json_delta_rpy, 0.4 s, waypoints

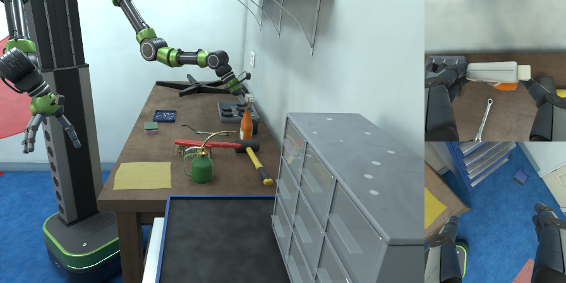R 667 -382 1093, 45 -17 -88, 16 -95 26, 126, tips 0 -75 146, 12 74 147, -12 74 147. L 743 442 1071, 20 67 -71, 71 -60 -36, 87, tips 0 51 145, 12 -53 147, -12 -52 147. Camera 1553 -701 1481, -61 69 -40, 74 67 3

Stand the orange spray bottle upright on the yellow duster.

{"right": {"position": {"x": -0.1, "y": -0.6, "z": -0.2}}, "left": {"position": {"x": -8.2, "y": -21.7, "z": 36.7}, "rotation": {"roll": 0.0, "pitch": 0.1, "yaw": 0.0}, "grip": 0.90, "thumb": {"thumb_x": 0.0, "thumb_y": 14.2, "thumb_z": 0.4}, "index": {"index_x": 0.0, "index_y": -10.9, "index_z": -0.1}, "middle": {"middle_x": 0.0, "middle_y": -12.6, "middle_z": 0.2}}}
